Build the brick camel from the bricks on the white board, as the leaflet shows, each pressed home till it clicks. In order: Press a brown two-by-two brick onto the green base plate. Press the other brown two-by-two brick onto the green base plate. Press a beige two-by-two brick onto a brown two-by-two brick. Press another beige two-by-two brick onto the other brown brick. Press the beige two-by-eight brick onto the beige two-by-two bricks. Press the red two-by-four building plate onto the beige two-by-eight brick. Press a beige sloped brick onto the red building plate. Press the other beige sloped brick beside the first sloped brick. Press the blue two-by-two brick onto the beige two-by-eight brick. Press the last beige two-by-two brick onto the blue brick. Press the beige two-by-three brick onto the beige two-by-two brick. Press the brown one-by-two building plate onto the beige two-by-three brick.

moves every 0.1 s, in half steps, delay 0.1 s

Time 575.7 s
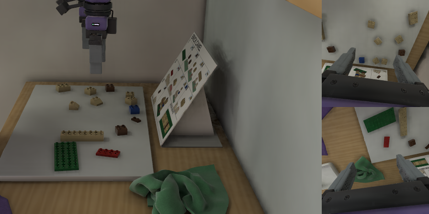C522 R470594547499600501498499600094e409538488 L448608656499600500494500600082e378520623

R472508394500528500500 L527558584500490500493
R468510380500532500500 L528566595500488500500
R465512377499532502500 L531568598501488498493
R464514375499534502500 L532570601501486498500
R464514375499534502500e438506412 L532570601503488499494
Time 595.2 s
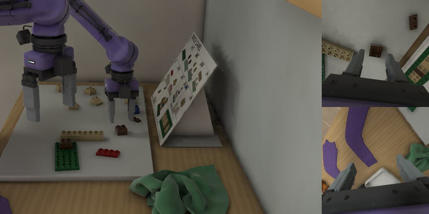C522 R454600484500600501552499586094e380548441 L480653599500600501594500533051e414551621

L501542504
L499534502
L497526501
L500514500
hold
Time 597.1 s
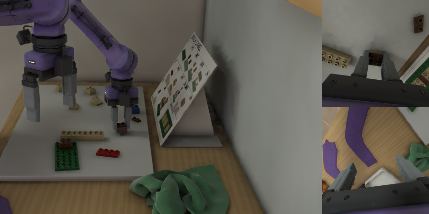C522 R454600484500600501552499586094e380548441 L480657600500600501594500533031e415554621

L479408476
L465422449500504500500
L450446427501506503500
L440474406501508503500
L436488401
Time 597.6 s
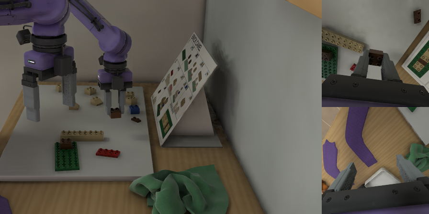C522 R454600484500600501552499586094e380548441 L474643592500600501595499531031e409544619

L433496396500506500500
L431500395498506499500
L431500395498508499500
L432498393
L431500395499506502500e479494452
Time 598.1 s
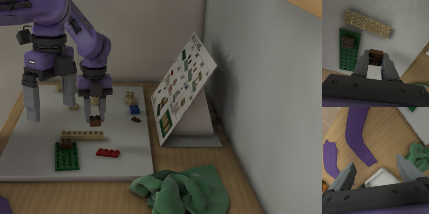C522 R454600484500600501552499586094e380548441 L461642572501600501597499526031e404539609

L432502397499506502500e486500461
L433520402499508502500e500512470
L440538411500508500500e515524476
L455556435e527536484
L472564460e532542492
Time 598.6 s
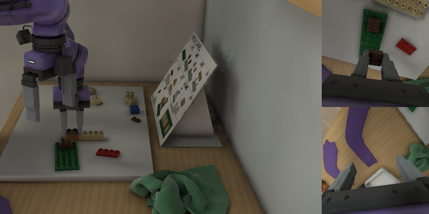C522 R454600484500600501552499586094e380548441 L449645552500600501598500522031e402540601

L486556480
L494542492e524528504
hold
L500510500
hold
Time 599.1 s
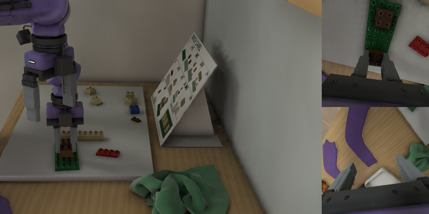C522 R454600484500600501552499586094e380548441 L446654549500600501598500521031e407546600

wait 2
L499506502
L501510503e510510508
L501514503500502500500
L504514501e514518514
L502514501
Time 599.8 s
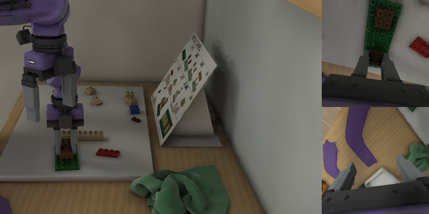C522 R454600484500600502552499586094e380548441 L447655549500600501598500521031e408548601

L502510501
hold
hold
hold
hold
L500502500
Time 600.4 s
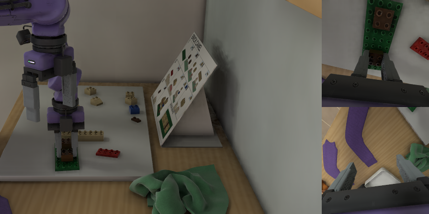C522 R454600484500600501552499586094e380548441 L447657549500600501598500520031e409550602

L500504500
L500508500
L500510500
L500508500
hold
L500506500
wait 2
L501506498
L498506499
hold
L497506501
hold
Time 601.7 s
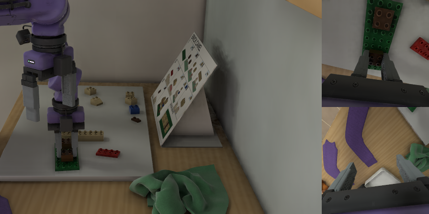C522 R454600484500600501552499586094e380548441 L447657549500600501598500520031e410550602

L499506502
L501506503
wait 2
L502508501
L504506501
L503506499
hold
L503506497
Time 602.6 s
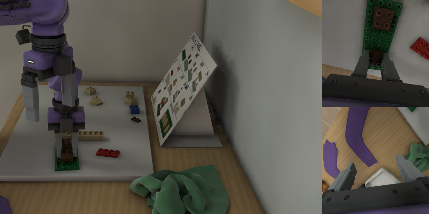C522 R454600484500600501552499586094e380548441 L447657549500600501598500520031e410550602

L501506496
L499506497
L496506499
L494508498
L494506500
hold
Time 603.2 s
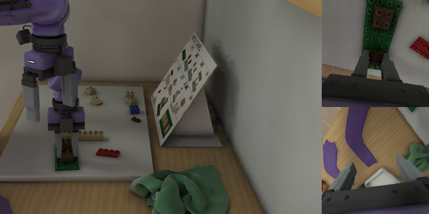C522 R454600484500600501552499586094e380548441 L447657549501600501598499520031e409550602

L493506502
L492506504
L495508507
L497506508
L499506508
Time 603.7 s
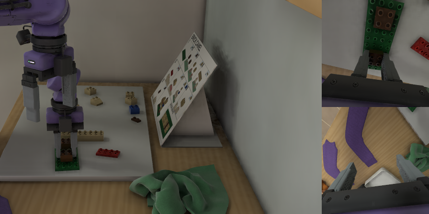C522 R454600484500600502552499586094e380548441 L447658549501600500598499520031e409549602

L499506502
hold
L498508499
hold
L497510501
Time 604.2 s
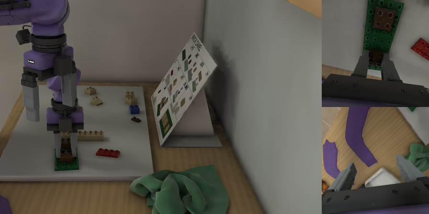C522 R454600484500600501552499586094e380548441 L446658549501600501598499520031e409549602

hold
L499512502
L499514502
hold
L499514502
L499514502
L499516502500500500500
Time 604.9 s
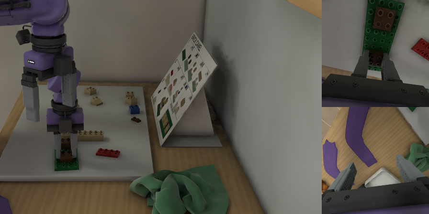C522 R454600484500600501552499586094e380548441 L446659549501600501598499520031e410550602

L499518502
hold
L499520502
L497522501
L497522501501500503500
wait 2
L503502499500500500500
hold
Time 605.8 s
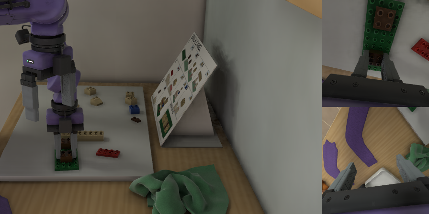C522 R453600484500600501552499586094e380548441 L446659549501600500598499520031e410550602

hold
hold
hold
L502502501500500500520
hold
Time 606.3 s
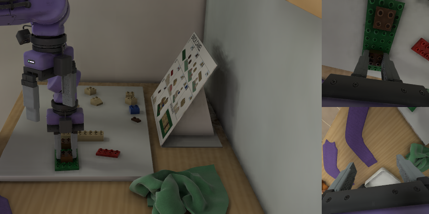C522 R454600484500600501552499586094e380548441 L447659549501600500598499520033e409550602

hold
hold
L500498500
L500492500
L500482500
L498464499
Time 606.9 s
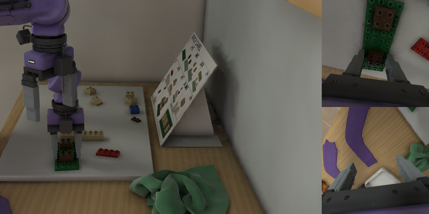C522 R454600484500600501552499586094e380548441 L447658549501600501598499520051e409550602

L497444503
L497426520500496500500
L499416544500492500500
L500432577500486500500
L501456600500484500500
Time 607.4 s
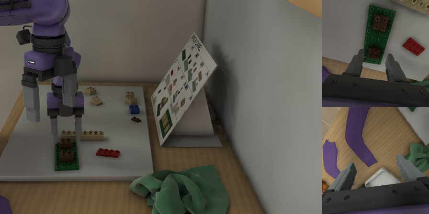C522 R454600484500600502552499586094e380548441 L447646553501600500597499523051e406543606

L499480616501482503500
L498494625501482503500
L497500626501482503500
L496500626502482501500e478480581
L496500626500482500500
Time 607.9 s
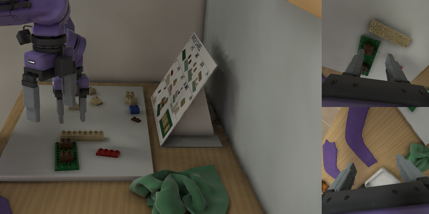C522 R454600484500600502552499586094e380548441 L447642575501600500594499534051e401535620

L497500628500482500500
L497502626500482500500
L497502626502482501500
L497502626502482501500
L497502626502482501500
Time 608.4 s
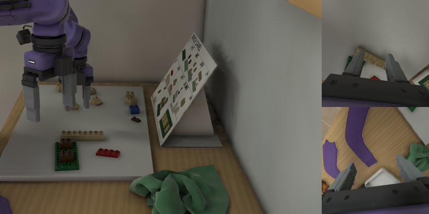C522 R454600484500600502552499586094e380548441 L446643600501600500589499545051e395533636

L497500626501482503500
L499498629502482501500
L496498630502482501500
L496498630502482501500e459510566
L495498628502482501500
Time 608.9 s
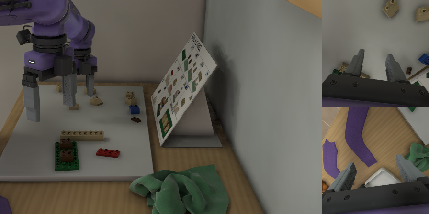C522 R454600484500600502552499586094e380548441 L446642625500600500583500556051e388533649

L497498626500482500500
L496498626500482500500
L496500626502482501500
L497502626502482501500
L497504626502482501500
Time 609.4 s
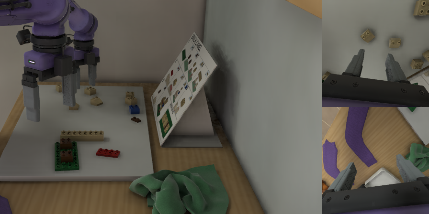C522 R454600484500600502552499586094e380548441 L445642649500600500576500565051e381535661

L499502627502482501500e476526544
L499502627502482501500
L499504627502482501500
L497510622502482501500
L498524601502484501500
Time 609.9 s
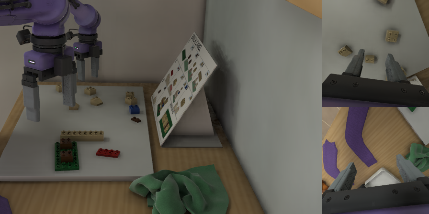C522 R454600484500600502552499586094e380548441 L445643674500600500567500574051e376540669

L501536575
L502540543
L503534522
L502520507
hold
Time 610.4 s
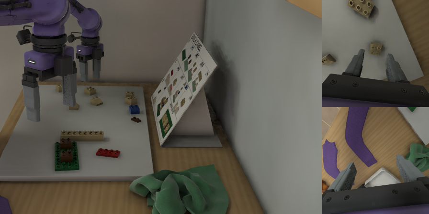C522 R454600484500600501552499586094e380548441 L445649686499600501563500578051e377546674

hold
hold
L498510499
L498520499500498500500
L498534499
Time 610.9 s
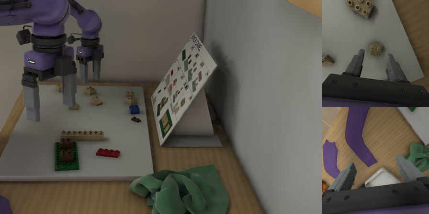C522 R454600484500600501552499586094e380548441 L445650686499600501563500578051e378547674

L498542499e511522510
L498546499
L498546499
L498538499
L498530499
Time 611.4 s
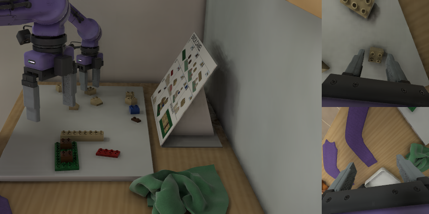C522 R454600484500600501552499586094e380548441 L444658686499600501562500578051e380550675

hold
hold
hold
hold
L500500500500500500460
L500500500500500500460
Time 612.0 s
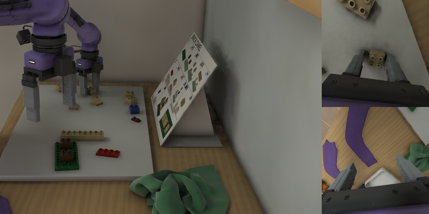C522 R454600484500600501552499586094e380548441 L444661686499600501562500578051e382552676

L500500500500500500460
L500500500500500500490
L500500500500500500490
L500500500500500500490
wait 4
L500492500
L500482500
L500464500
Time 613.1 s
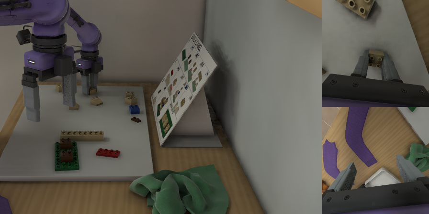C522 R454600484500600501552499586094e380548441 L444661686499600501562500578031e382552676

L499444497
L498422489500504500500
L496408475500510500500
L497416448500514500500
L499436419499516502500e482458472
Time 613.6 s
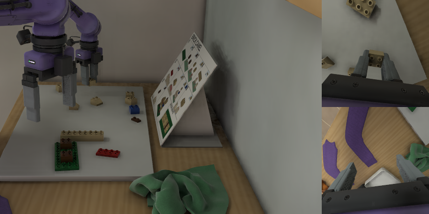C522 R454600484500600501552499586094e380548441 L444650685500600501563499577031e377546674

L501464394499516502500
L504482382499516502500
L505496379500516500500
L503502378498518499500
L503504378498518499500
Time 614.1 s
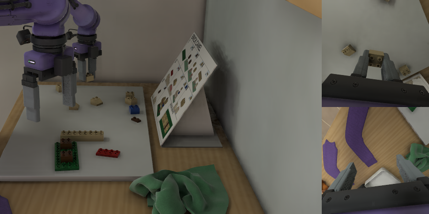C522 R454600484500600501552499586094e380548441 L444642666499600502571499570031e377538667

L502502380498518499500e528484463
L502500380498518499500
L505498379498516499500
L504498376499516502500
L503498374499516502500
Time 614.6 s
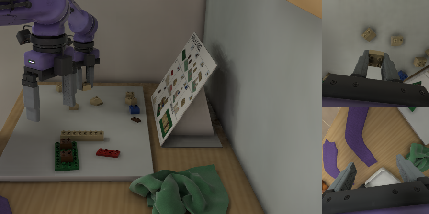C522 R454600484500600501552499586094e380548441 L445642642500600501579499561031e383535659

L503498374500518500500
L502498375498518499500
L501500377498518499500e534498446
L501500379498516499500
L501502377498516499500
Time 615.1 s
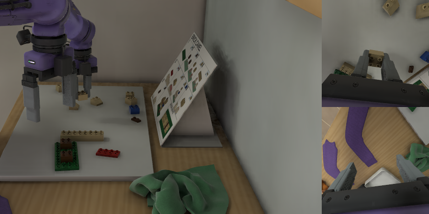C522 R454600484500600501552499586094e380548441 L446642618500600502586499552031e390532646

L501502377498516499500
L499502377498518499500
L499502379498518499500
L499500379498516499500
L499500379500516500500
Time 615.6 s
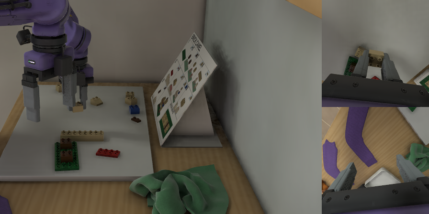C522 R454600484500600501552499586094e380548441 L446642594500600502591499542031e396533633

L501498377500516500500
L501498379500518500500
L499498379497518501500
L498502380497518501500e523528434
L498512380498516499500
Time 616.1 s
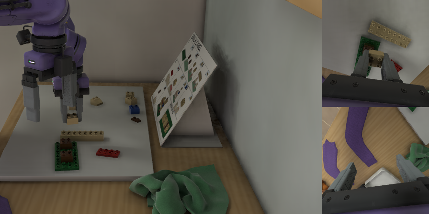C522 R454600484500600501552499586094e380548441 L446642571500600502595500531031e401536618

L498522385498516499500
L501538409498512499500
L502548439498510499500
L502548471
L501540490
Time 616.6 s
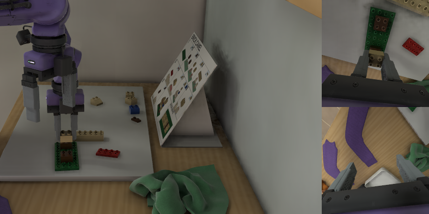C522 R454600484500600501552499586094e380548441 L446647550499600501598500522031e406543605

hold
L500512500
hold
hold
hold
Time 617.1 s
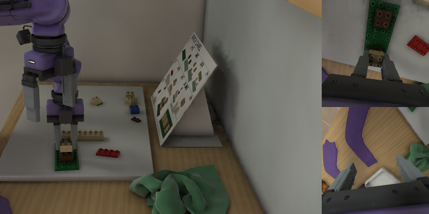C522 R454600484500600501552499586094e380548441 L446652549500600501598500520031e408546603

L500504500
L500506500
L501508498
L503510499500498500500
hold
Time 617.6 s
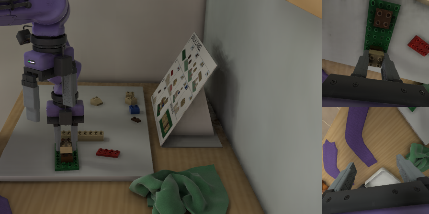C522 R454600484500600501552499586094e380548441 L447653549500600501598500520031e408547603

L500506500
L500502500
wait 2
L500500500
L500502500
L500506500
L500508500
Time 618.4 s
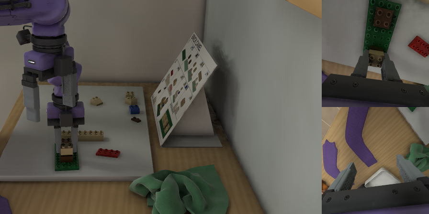C522 R454600484500600501552499586094e380548441 L447654549500600501598500521031e408547602

L500508500
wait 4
L500506500
L502506501
L503506499
L501506498
L499506497
L498506499
hold
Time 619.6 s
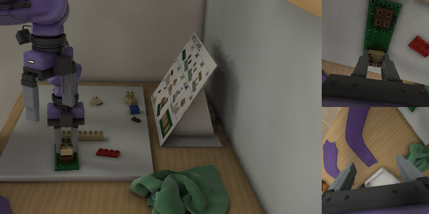C522 R454600484500600501552499586094e380548441 L447654549500600501598500521031e408548602

hold
L497506501
hold
L499506504
hold
L501506503
hold
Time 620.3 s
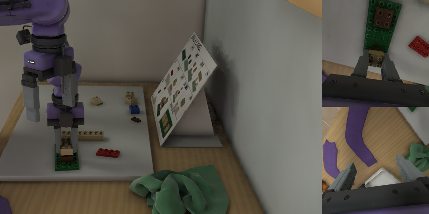C522 R454600484500600502552499586094e380548441 L447654549500600501598500521031e408548602

hold
L500506500
L500508500
hold
L500510500
hold
L499512502
hold
L499514502502502501500
L499514502
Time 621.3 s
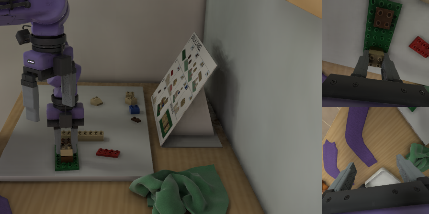C522 R454600484500600501552499586094e380548441 L447655549500600501598500521031e408548602

L499514502
L499516502500500500500
L499518502
L500520500
hold
L499522502
L499522502501500503500
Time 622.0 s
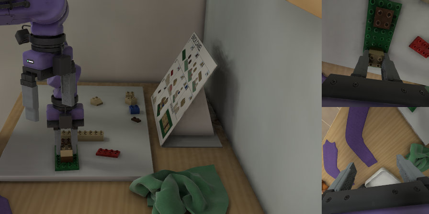C522 R453600484500600501552499586094e380548441 L447655549500600501598499520031e408548601

hold
hold
L504502499500500500500
hold
hold
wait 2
